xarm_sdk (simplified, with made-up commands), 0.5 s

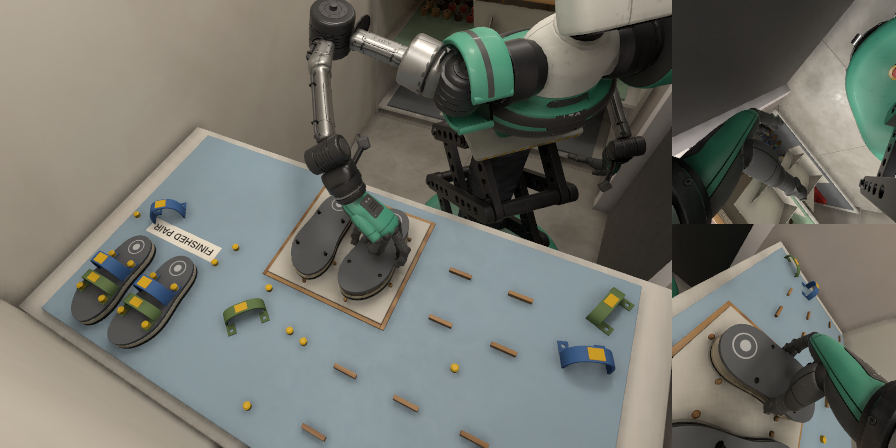R 293 -464 900, 15 -15 -98, 69 72 -1, 82, tips 15 -1 125, 24 96 127, 6 96 126, -10 43 56, -22 42 51. L 12 275 603, -77 -19 -61, -26 -78 57, 96, tips 15 12 123, 21 -106 124, 4 -106 125, -13 -107 122, -28 -104 102. Base. Camera 705 -572 1596, -58 5 -81, 23 97 -10
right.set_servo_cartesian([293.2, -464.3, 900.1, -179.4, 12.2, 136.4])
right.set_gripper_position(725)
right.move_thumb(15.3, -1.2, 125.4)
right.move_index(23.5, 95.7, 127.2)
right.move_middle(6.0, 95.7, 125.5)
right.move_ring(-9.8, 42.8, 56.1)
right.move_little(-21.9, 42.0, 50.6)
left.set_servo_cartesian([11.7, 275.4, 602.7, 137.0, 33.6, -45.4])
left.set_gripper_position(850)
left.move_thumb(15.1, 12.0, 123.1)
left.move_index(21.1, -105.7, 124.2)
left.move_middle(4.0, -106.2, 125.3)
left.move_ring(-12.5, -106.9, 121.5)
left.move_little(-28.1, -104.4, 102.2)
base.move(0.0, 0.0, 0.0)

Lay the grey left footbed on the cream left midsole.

right.set_servo_cartesian([293.2, -464.5, 893.2, -179.3, 12.2, 136.5])
right.set_gripper_position(591)
right.move_thumb(14.5, 16.2, 126.5)
right.move_index(23.3, 91.5, 128.0)
right.move_middle(6.0, 81.1, 124.2)
right.move_ring(-10.0, 43.0, 56.0)
right.move_little(-21.4, 41.6, 50.8)
left.set_servo_cartesian([11.8, 275.4, 602.9, 137.0, 33.6, -45.4])
base.move(0.1, 0.0, 0.0)
